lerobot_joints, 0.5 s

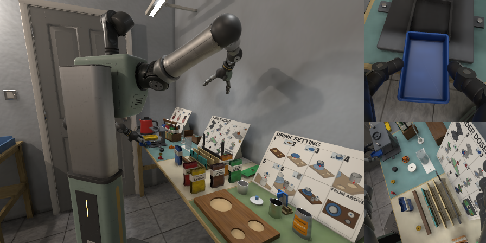R joints 52 123 -41 120 -39 40 -164, 432 -447 1304, 58 45 -68, 41 -88 -23, 126, tips 0 -75 145, 23 74 147, 0 74 147, -23 74 147. L joints 8 37 -24 91 -35 -17 124, 590 184 838, 59 -50 -64, -65 -76 0, 52, tips 0 36 145, 23 -84 143, 0 -34 146, -23 -77 145. Torso joints 835. Base. Camera -670 -604 1296, 93 32 -19, 33 -95 -1
{"right_j1.pos": 51.8, "right_j2.pos": 123.2, "right_j3.pos": -41.0, "right_j4.pos": 119.7, "right_j5.pos": -39.1, "right_j6.pos": 40.5, "right_j7.pos": -163.9, "right_grip.pos": 100, "right_thumb_x.pos": 0.0, "right_thumb_y.pos": -75.3, "right_thumb_z.pos": 145.1, "right_index_x.pos": 23.0, "right_index_y.pos": 73.6, "right_index_z.pos": 146.7, "right_middle_x.pos": 0.0, "right_middle_y.pos": 73.6, "right_middle_z.pos": 146.7, "right_ring_x.pos": -23.0, "right_ring_y.pos": 73.6, "right_ring_z.pos": 146.7, "left_j1.pos": 8.2, "left_j2.pos": 36.7, "left_j3.pos": -24.2, "left_j4.pos": 91.2, "left_j5.pos": -35.1, "left_j6.pos": -16.8, "left_j7.pos": 124.0, "left_grip.pos": 41, "left_thumb_x.pos": 0.0, "left_thumb_y.pos": 36.0, "left_thumb_z.pos": 144.6, "left_index_x.pos": 23.0, "left_index_y.pos": -83.7, "left_index_z.pos": 143.3, "left_middle_x.pos": 0.0, "left_middle_y.pos": -33.6, "left_middle_z.pos": 146.1, "left_ring_x.pos": -23.0, "left_ring_y.pos": -77.4, "left_ring_z.pos": 145.1, "t1.pos": 835.2, "forward.pos": 0.0, "left.pos": 0.0, "turn_left.pos": 0.0}

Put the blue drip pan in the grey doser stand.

{"right_j1.pos": 51.8, "right_j2.pos": 123.1, "right_j3.pos": -41.0, "right_j4.pos": 119.7, "right_j5.pos": -39.1, "right_j6.pos": 40.4, "right_j7.pos": -163.9, "right_grip.pos": 100, "right_thumb_x.pos": 0.0, "right_thumb_y.pos": -75.3, "right_thumb_z.pos": 145.1, "right_index_x.pos": 23.0, "right_index_y.pos": 73.6, "right_index_z.pos": 146.8, "right_middle_x.pos": 0.0, "right_middle_y.pos": 73.6, "right_middle_z.pos": 146.8, "right_ring_x.pos": -23.0, "right_ring_y.pos": 73.6, "right_ring_z.pos": 146.8, "left_j1.pos": 11.3, "left_j2.pos": 35.8, "left_j3.pos": -25.4, "left_j4.pos": 88.4, "left_j5.pos": -37.4, "left_j6.pos": -15.7, "left_j7.pos": 123.0, "left_grip.pos": 30, "left_thumb_x.pos": 0.0, "left_thumb_y.pos": 18.7, "left_thumb_z.pos": 140.7, "left_index_x.pos": 23.0, "left_index_y.pos": -88.2, "left_index_z.pos": 140.2, "left_middle_x.pos": 0.0, "left_middle_y.pos": -8.5, "left_middle_z.pos": 139.1, "left_ring_x.pos": -23.0, "left_ring_y.pos": -77.4, "left_ring_z.pos": 145.1, "t1.pos": 835.3, "forward.pos": 0.0, "left.pos": 0.3, "turn_left.pos": 0.0}
